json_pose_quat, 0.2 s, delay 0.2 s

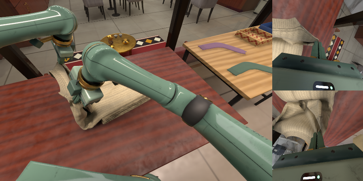R 337 246 223, -6 61 -79, -69 -60 -41, 2. L 527 415 226, 4 53 -85, 69 59 41, 2. Base. Head 8 52. Camera 145 11 556, 61 8 -79, 14 -99 0
{"right": {"position": [0.337, 0.246, 0.223], "rotation": [0.288, -0.881, 0.345, 0.147], "gripper": 0.002}, "left": {"position": [0.527, 0.415, 0.226], "rotation": [0.086, -0.365, -0.888, -0.264], "gripper": 0.002}, "base": [0.000, 0.000, 0.000], "head": [0.139, 0.907]}

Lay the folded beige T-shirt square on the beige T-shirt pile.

{"right": {"rotation": [0.289, -0.881, 0.345, 0.147], "gripper": 0.000}, "left": {"position": [0.527, 0.416, 0.226], "rotation": [0.086, -0.365, -0.888, -0.265], "gripper": 0.000}, "base": [0.020, -0.022, 0.000], "head": [0.136, 0.907]}
